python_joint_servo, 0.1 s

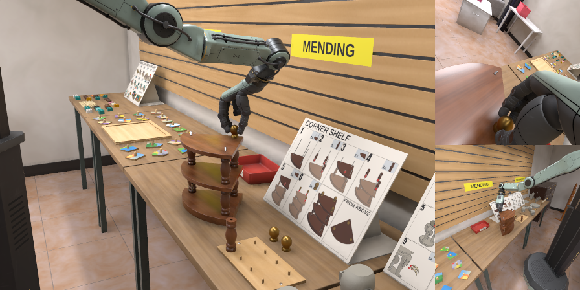R joints 56 53 30 34 -98 -114, 512 -446 250, 0 0 -100, 52 85 0, 21, tips 19 36 148, 31 75 149, 8 76 149, -14 52 67. Torso joints 821. Base. Camera -750 -599 576, 95 16 -29, 16 -99 0
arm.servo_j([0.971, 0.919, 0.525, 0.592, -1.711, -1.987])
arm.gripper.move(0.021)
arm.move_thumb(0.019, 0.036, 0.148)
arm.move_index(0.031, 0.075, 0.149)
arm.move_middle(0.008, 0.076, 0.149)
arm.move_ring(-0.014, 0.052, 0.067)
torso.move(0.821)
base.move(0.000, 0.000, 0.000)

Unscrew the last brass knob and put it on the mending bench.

arm.servo_j([0.971, 0.914, 0.535, 0.595, -1.710, -1.977])
arm.move_index(0.031, 0.076, 0.149)
